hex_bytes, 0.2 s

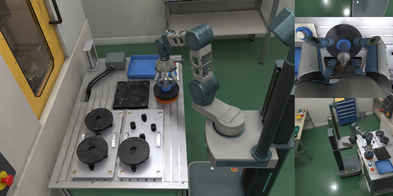R 11 1081 1235, 0 100 0, -75 0 -67, 85, tips 0 -52 158, 52 0 158, 0 52 157, -52 0 158. Base. Camera 1203, -6 70 71, 100 9 0

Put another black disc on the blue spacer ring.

7FC80C65580080080069E8007DC8008248008008008228007E1800800800800800
